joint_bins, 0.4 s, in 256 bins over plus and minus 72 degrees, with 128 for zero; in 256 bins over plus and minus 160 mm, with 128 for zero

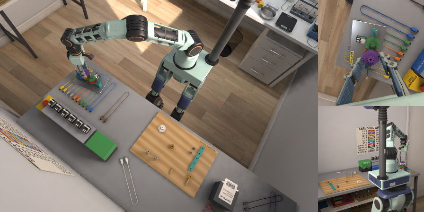R joints 32 55 -33 71 30 62 -15, 428 -472 145, 0 0 -100, 79 61 0, 50. Torso joints 406. Base. Camera 781 187 1173, -39 -14 -91, -56 82 11

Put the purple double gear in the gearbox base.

128 128 128 128 128 127 128 82 128 128 128 128
